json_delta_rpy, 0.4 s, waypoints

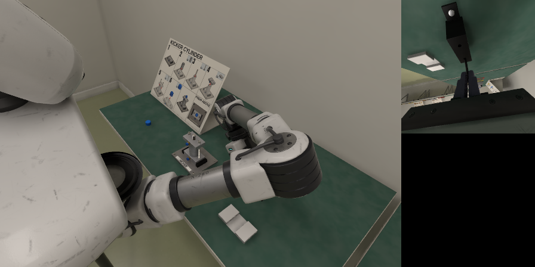R 646 -37 97, 7 -70 -71, 100 9 0, 5. Base. Camera 231 -327 669, 42 62 -66, 83 -55 1

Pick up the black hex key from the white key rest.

{"arm": {"position": {"x": -0.2, "y": 1.0, "z": -7.9}, "grip": 0.00}, "base": {"forward": -0.2, "left": 0.2, "turn_left": 0.0}}
